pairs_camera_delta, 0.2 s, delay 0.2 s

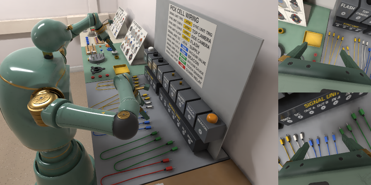R 29 90 969, 49 65 57, 17 58 -80, 110. L -183 -321 1277, 48 62 62, 28 56 -78, 110. Camera 742, 0 -81 -58

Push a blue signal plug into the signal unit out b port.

R: position x=+8 y=+38 z=+29 rotation rx=-0.1 ry=-0.4 rz=-0.1 grip=-40 | L: position x=+0 y=+0 z=+0
